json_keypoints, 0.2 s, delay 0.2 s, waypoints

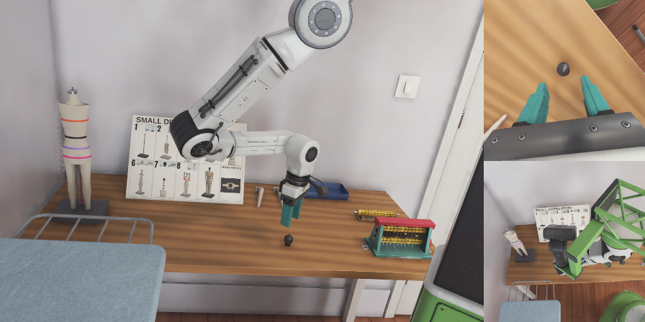R 384 -168 97, 1 0 -100, -1 100 0, 52. Base. Camera -2 776 683, 48 -79 -38, -82 -56 10
{"arm": {"points": [383.1, -168.2, 216.7, 384.4, -204.3, 96.8, 383.5, -132.7, 96.6]}, "base": [0.0, 0.0, 0.000]}

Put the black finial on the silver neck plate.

{"arm": {"points": [378.2, -169.1, 213.5, 379.2, -205.3, 93.7, 378.5, -133.8, 93.4]}, "base": [-0.1, -0.2, 0.000]}
